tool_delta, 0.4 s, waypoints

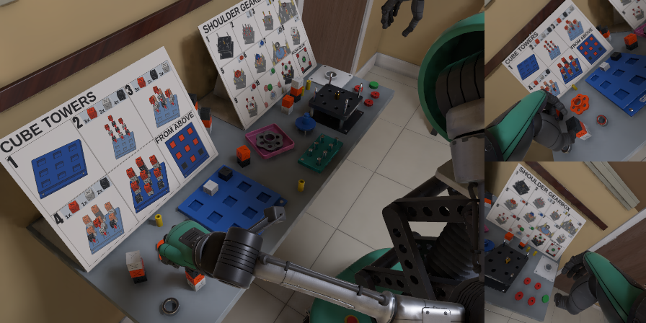R 415 485 987, -7 100 7, -74 -10 66, 40, tips 15 19 124, 21 74 125, 4 74 125, -12 75 122, -27 77 109. L -83 628 372, -10 99 10, 71 14 -69, 21, tips 16 -22 124, 15 -72 125, 6 -44 74, -10 -40 66, -22 -39 59. Camera 1519, 1 71 70, 100 -1 0

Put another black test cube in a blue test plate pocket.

R500500500500500500501t500500500i500500500m500501499r500500500l500501500 L500502516500500500493t499496500i500506500m500500500r500500500l501500500
